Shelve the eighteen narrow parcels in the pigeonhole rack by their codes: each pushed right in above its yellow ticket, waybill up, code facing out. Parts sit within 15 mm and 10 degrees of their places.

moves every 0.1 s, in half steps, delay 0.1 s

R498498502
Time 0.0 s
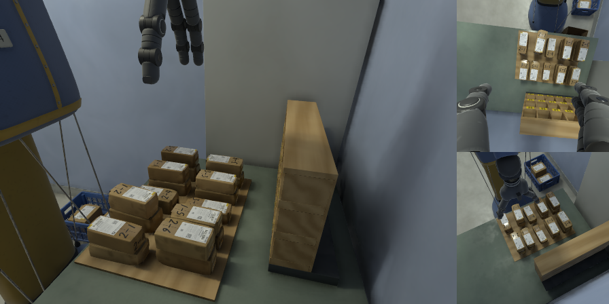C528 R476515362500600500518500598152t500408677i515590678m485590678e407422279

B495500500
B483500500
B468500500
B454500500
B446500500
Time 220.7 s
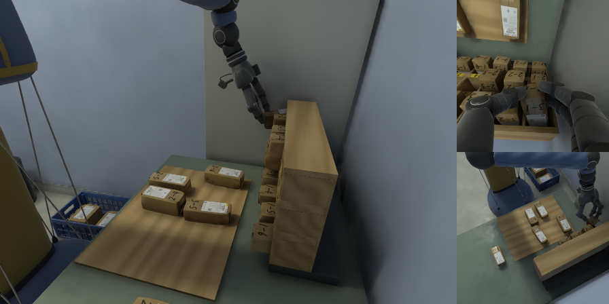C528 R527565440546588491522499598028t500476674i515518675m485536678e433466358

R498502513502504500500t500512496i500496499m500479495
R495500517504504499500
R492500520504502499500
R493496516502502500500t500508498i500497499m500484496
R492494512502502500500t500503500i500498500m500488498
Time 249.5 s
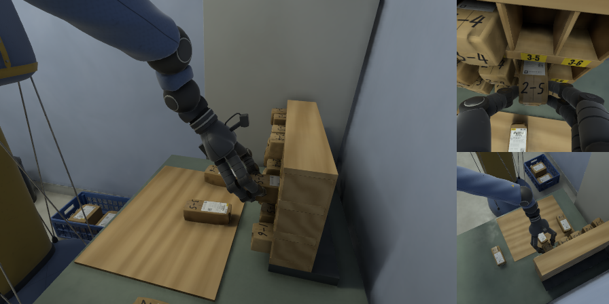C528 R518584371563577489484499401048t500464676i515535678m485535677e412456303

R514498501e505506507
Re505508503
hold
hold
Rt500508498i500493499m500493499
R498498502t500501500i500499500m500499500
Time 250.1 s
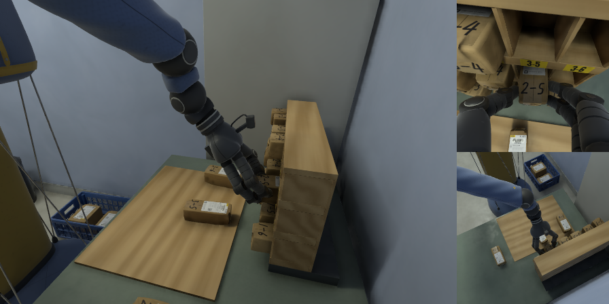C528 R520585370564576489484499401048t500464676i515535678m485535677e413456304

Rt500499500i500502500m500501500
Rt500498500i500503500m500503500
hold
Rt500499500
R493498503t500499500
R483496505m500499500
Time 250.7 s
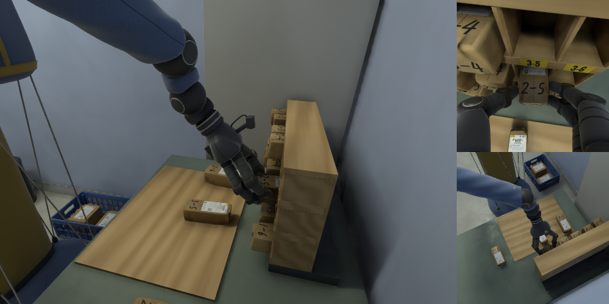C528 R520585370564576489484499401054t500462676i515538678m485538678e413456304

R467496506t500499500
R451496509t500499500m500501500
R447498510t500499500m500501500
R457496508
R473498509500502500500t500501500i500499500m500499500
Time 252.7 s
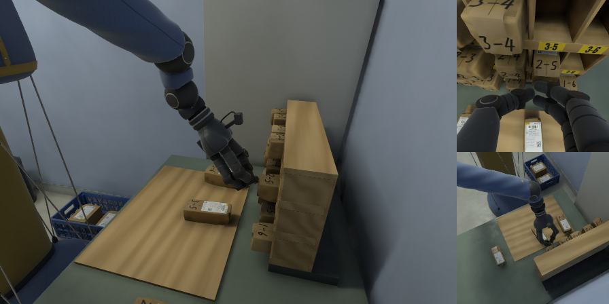C528 R514587380563576485478499402000t500491672i515511674m485512675e417459311

R503498504i500509503
Ri500508503
Ri500508503m500501500
R496498501i500508503m500501500
R486498501i500509503
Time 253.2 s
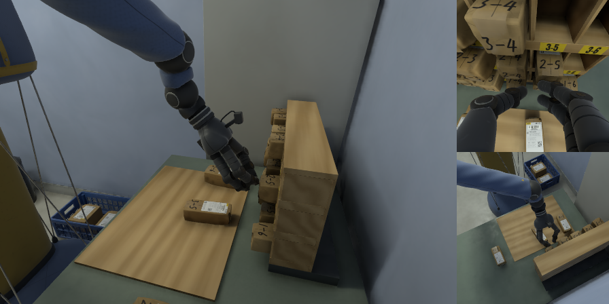C528 R514586380563576485478499403018t500478677i515518677m485520678e417459311

R467498498t500498500i500509502m500503500
R444496496i500502500m500502500
R432498484t500496500i500500499m500504500
R431504466i500498499
R435512447500500498500t500495500i500501499m500505500
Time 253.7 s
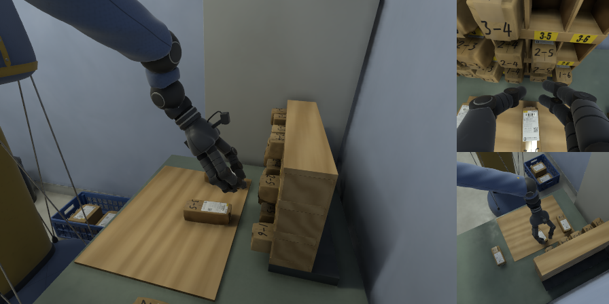C528 R505586378563576485478499402026t500476677i515527679m485523678e414458306

R440518432
R445520425500500498500t500495500i500505500m500506500e442526417
R447520424t500496500i500504500m500504500e430540409
R443522423500500498500t500495500i500505500m500505500
R444516421t500496500
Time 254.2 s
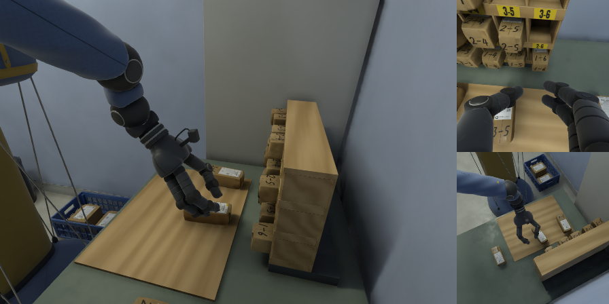C528 R489592361564575485478500402038t500469677i515529678m485529678e401462287

R445520423500500498500t500495500i500505500m500505500e416530420
R447520424499502496500t500496500e400554413
R447522422t500495500i500506500m500506500e399548419
R444522421499500496500t500496500e408522432
R445520423t500495500i500506500m500506500e409512438
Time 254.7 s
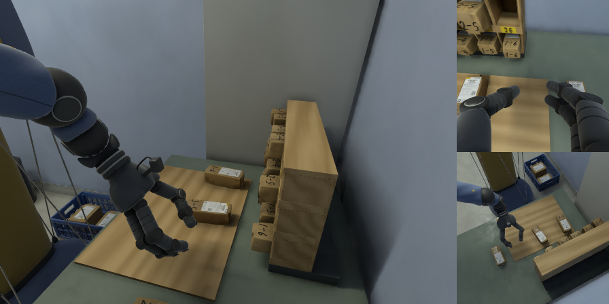C528 R476597340565574484477499403050t500463677i515536678m485535678e379470267

R447516422t500496500e394526434
R445518423499500496500t500495500i500505500m500505500e393528441
R445520425e403518451
R458512439t500496500i500503500m500503500
R470510459
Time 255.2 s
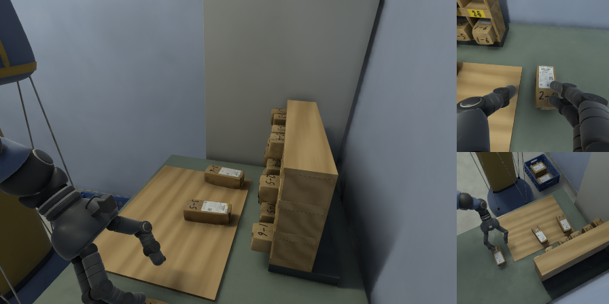C528 R462603319567572483477499403064t500456677i515542678m485542678e355475252

R482506479
R492500491500500498500
hold
hold
hold
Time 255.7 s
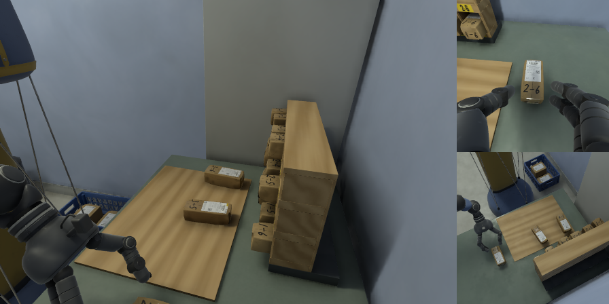C528 R458604313568572484477499403067t500454677i515544678m485544678e347475249

R500508502502500500500
R502520502504500499500t500501500
R506532501506500499500
R510538500
R510536500
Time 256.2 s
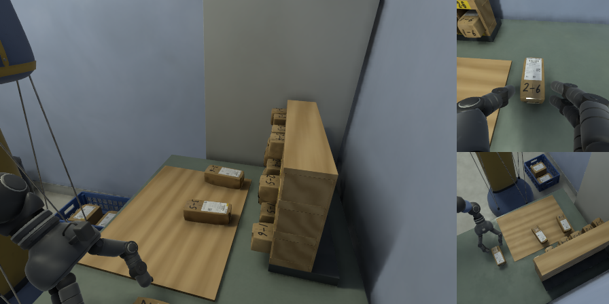C528 R458609313568572485477502403067t500454677i515544678m485544678e348477249

R508528500502500500500
R504518501
R502512502
R500504502
hold
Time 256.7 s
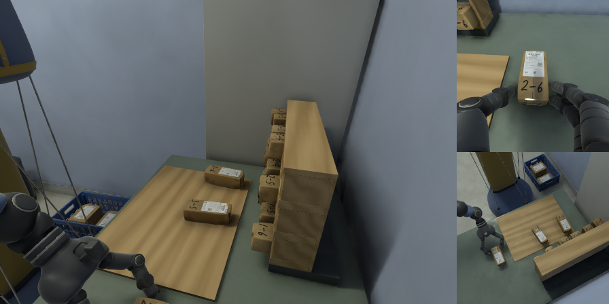C528 R461616312568572486477504403067t500455677i515544678m485544678e351481251

hold
Rt500504500i500496500m500495500
R500496502t500512500i500488500m500488500
Rt500505499i500496499m500496499
Rt500502500i500498500m500497500
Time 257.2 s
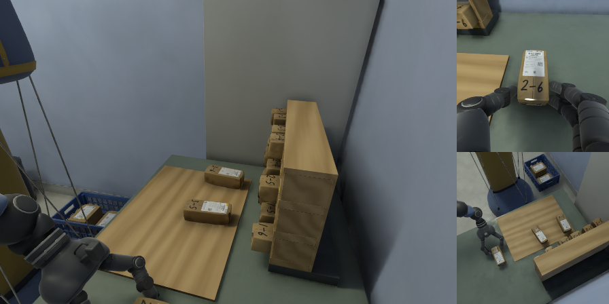C528 R461617312568572486477504403055t500461677i515538679m485538679e351481251

Rt500504499i500497499m500496499
Rt500512498i500491499m500490499
Rt500518496i500486497m500486497
Rt500519495i500485497m500485497
Rt500519495m500485497
hold
R499488504e502494500
R499478504e502488500
R501462508
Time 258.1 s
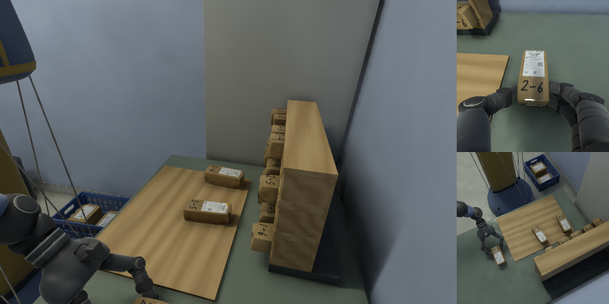C528 R461616313568572486477504403051t500463676i515536678m485537678e351481251

R503452514
R511446524
R520446539
R527450556
R535450569
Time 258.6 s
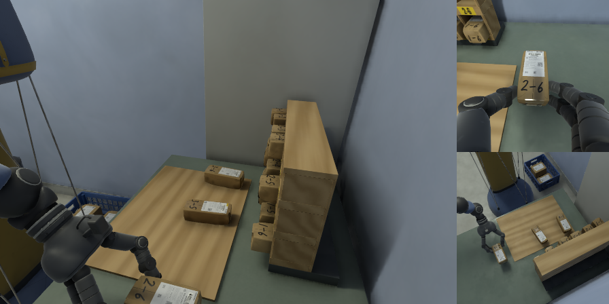C528 R463605317568572487477504403051t500463676i515536678m485537678e352476251

R537450577e563488533
R539452578e568488536
R540454574e566490538
R544456571498498498500e565490541
R546462563
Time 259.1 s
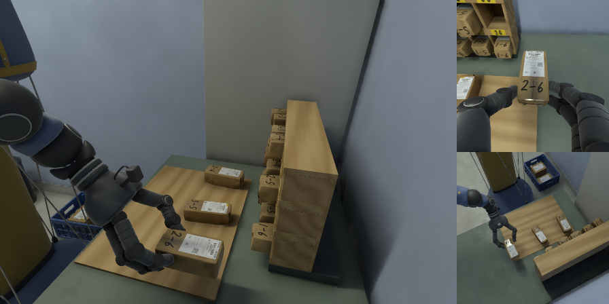C528 R473594335568572487477504403051t500463676i515536678m485537678e368473259

R549470554500496498500
R551474545500494498500
R553476543500492498500
R552478541500492498500
R550478537500492498500
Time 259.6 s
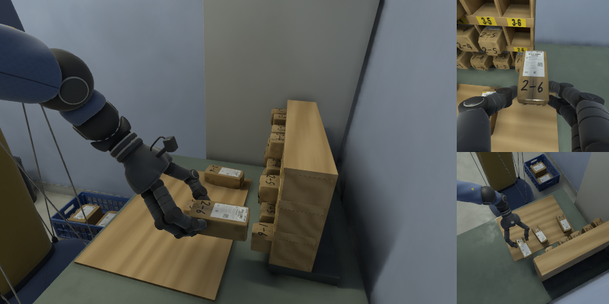C528 R487587349570571489481503402051t500463676i515536678m485537678e381471268

R536482530500494498500
R522486522
R508492513
R501494506500500498500
hold
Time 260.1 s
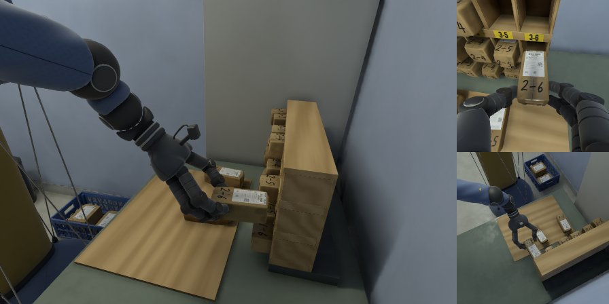C528 R496583355570570492485503401051t500463676i515536678m485537678e387470273

hold
R506494501500498500500
R518494501
R532494498500500502500
R540496497500500502500e517494517
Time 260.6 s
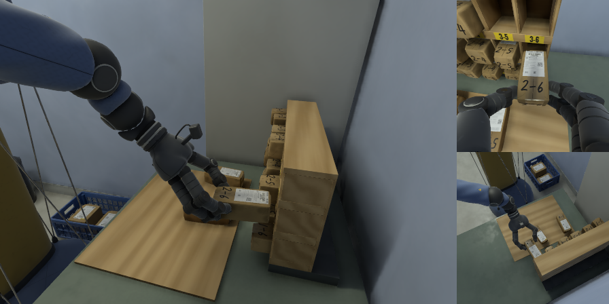C528 R497583355571570493486503401051t500463676i515536678m485537678e387470273

R544496498
R546496495
R544500496
R542498496
R534500498
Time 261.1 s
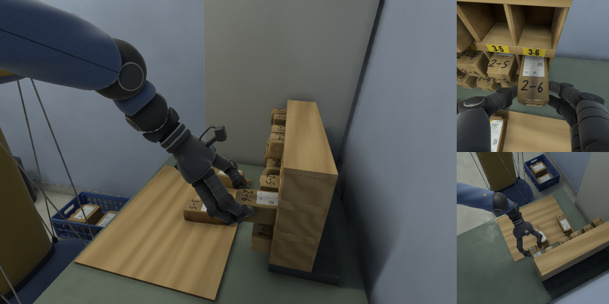C528 R509583353570571493486504401051t500463676i515536678m485537678e392469278

R528500497
R518500501
R513498502
R506498501
R502498502
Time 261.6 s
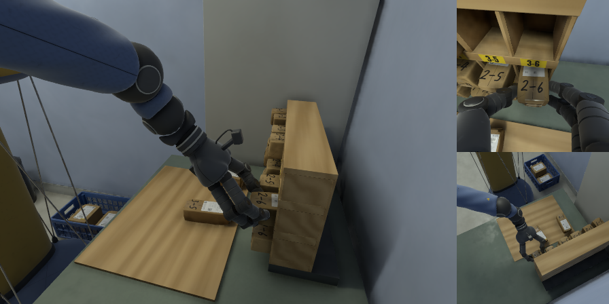C528 R516584353570571493486503401051t500463676i515536678m485537678e394470280

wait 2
Rt500509498i500492498m500492498
R500498502t500501500i500499500m500499500
Rt500499500i500502500m500502500
Rt500497500i500503500m500503500
hold
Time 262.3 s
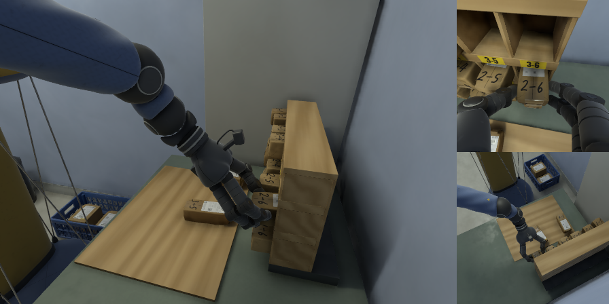C528 R517584352570571493486503401054t500461677i515537678m485538678e395470281

hold
Ri500501500
hold
R493496503
R480496504
R467496506
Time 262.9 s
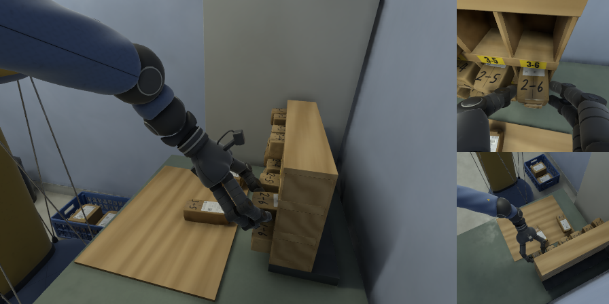C528 R516585352570571493486504401058t500459676i515540678m485540678e394470280

R453496509
R453498509
R461498507
R475498509498498502500t500501500i500499500m500499500
R490500512499496504500t500505499i500496499m500496499
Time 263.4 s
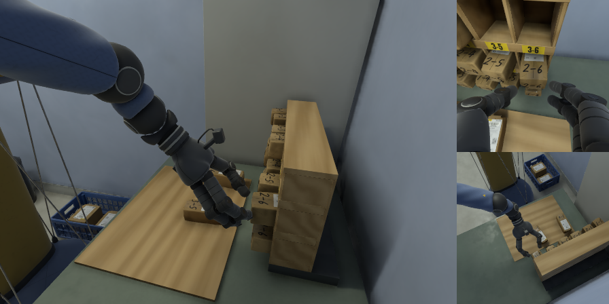C528 R507584354570571493486504401059t500459676i515540678m485540678e390470277

R499502518497494507500t500503500i500497500m500496500
R500506524498492509500t500510500i500489500m500489500
R500504524498492511500t500511500i500489500m500489500
R501502516498494509500t500511500i500489500m500488500
R502500512497496507500t500504500i500497500m500497500
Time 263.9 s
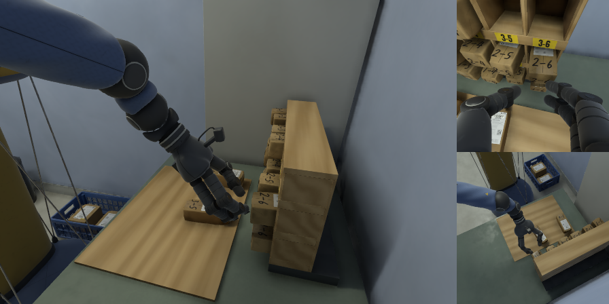C528 R506586358566575495492501400040t500468676i515531678m485531678e393470279

R503500507t500504499i500496499m500496499
R509498504t500502500i500497500m500497500
R513496504t500504500i500496500m500495500
R517496505t500503501i500497501
R518498507t500500501i500500501m500499500
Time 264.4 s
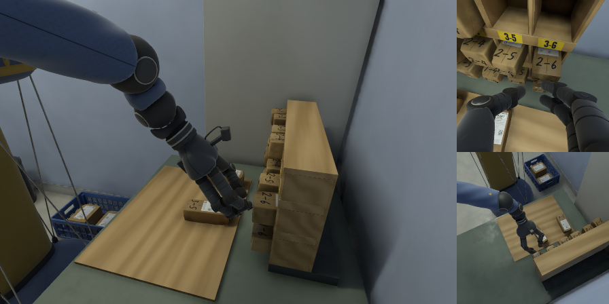C528 R508587359564577496493500400026t500475676i515524678m485524678e396469282

R516498507t500507498i500495499m500495499
R513496506t500514495i500489497m500489497
R507496505t500516494i500487496m500487496
Rt500496502i500502501m500502501
Ri500507503
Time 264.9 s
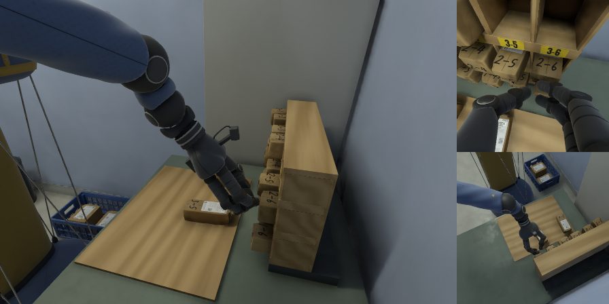C528 R512587360564577496493500400003t500488672i515514676m485513676e398469284

Ri500508503
Ri500507502m500504501
Ri500506502
R494498501t500499500i500507502m500502500
R484496503t500499500i500508502m500501500e497496494
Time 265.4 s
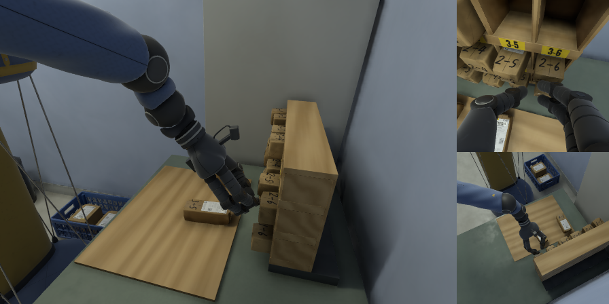C528 R512587360564577496493500400018t500479677i515517677m485520678e398470284

R465496509t500497500i500509502m500503500
R444496517i500502500m500502500
R431502523t500495500i500502499m500505500
R427512532500502500500t500496500
R427524542500504502500t500492500i500506499m500508500
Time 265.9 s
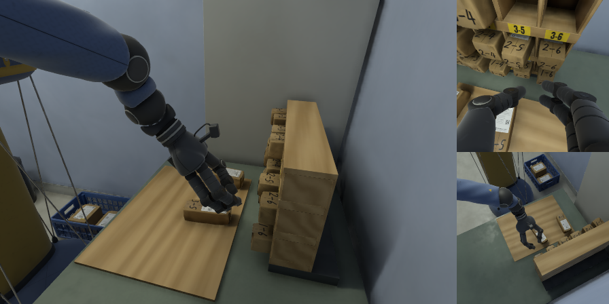C528 R500587363564577496493500400028t500474677i515526678m485524678e395469281

R430532552500506502500i500505500
R431536556498506502500t500493500i500507500m500507500e524530528
R431540558499506504500t500494500i500506500m500506500e527532534
R433538557501506504500t500493500i500507500m500507500e525534536
R437536553500508502500t500493500i500507500m500507500
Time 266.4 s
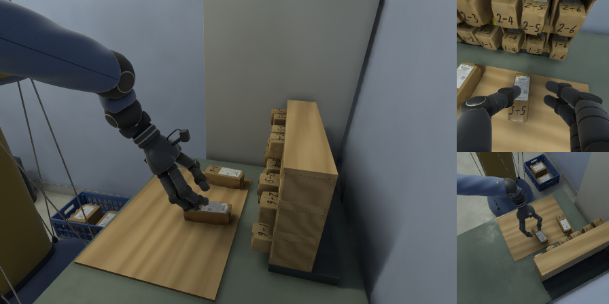C528 R483596375563578493489500401045t500466677i515533678m485533678e399476286

R443534545t500494500i500506500m500507500
R461520532498504502500
R477510521
R490502510m500501500
R497498505i500501500
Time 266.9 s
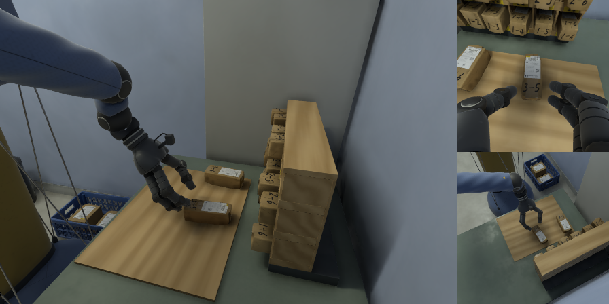C528 R471603385561579491485500401060t500458677i515540678m485541678e404483293

hold
hold
R503508504
R507520503
R508534500500498500500
R510540498
